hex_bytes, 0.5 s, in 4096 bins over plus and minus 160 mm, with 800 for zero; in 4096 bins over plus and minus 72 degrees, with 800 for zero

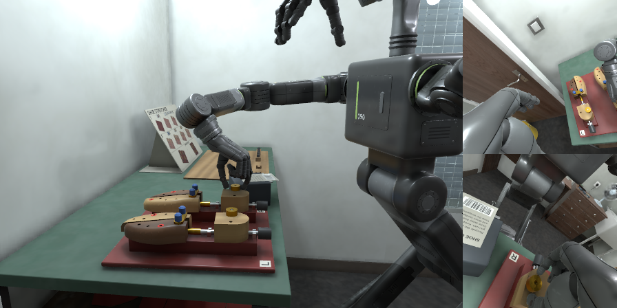R 11 256 775, 1 100 -1, 99 -1 -16, 20, tips 14 22 124, 15 71 125, 7 43 74, -10 40 66, -21 39 59. L 142 -83 573, 0 100 0, 97 0 26, 96, tips 15 12 123, 21 -106 124, 4 -106 125, -13 -107 122, -28 -104 102. Base. Camera 361, 0 22 98, 100 0 0

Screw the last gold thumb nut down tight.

8068037FE7FA8007D5CDF80C80F8018008008008008008008008008008008008008078037FE800800800000800800800800800800800800800800800800800800800800800800
